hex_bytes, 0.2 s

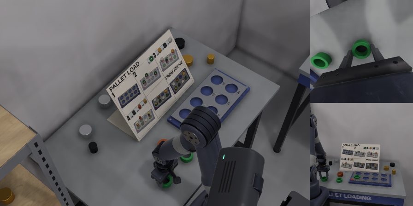R -14 1588 752, 0 100 0, -64 0 -77, 55. Base. Camera 1616, -3 81 58, 100 4 0

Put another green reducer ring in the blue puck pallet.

8027FD75A800800800A2E800800800
